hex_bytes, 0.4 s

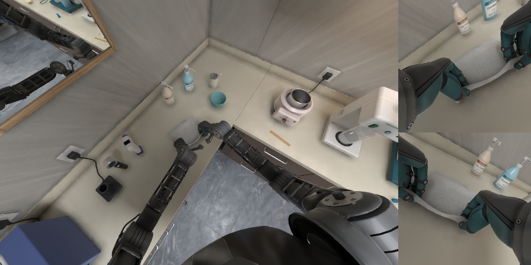R 20 796 327, -8 99 -8, -61 1 79, 3, tips 16 35 124, 21 52 125, 4 55 125, -13 49 121. L -89 797 240, 11 99 7, 62 -1 -78, 1, tips 15 -36 123, 21 -52 125, 4 -53 124, -13 -48 122. Base. Camera 1696, 0 92 39, 100 0 0

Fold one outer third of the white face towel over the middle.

80D849786800800800FFF80080080080080080080080080080080080080C7B878E800800800FFF7F884C81F7FE7DC8177FF7EB816800800800800800800
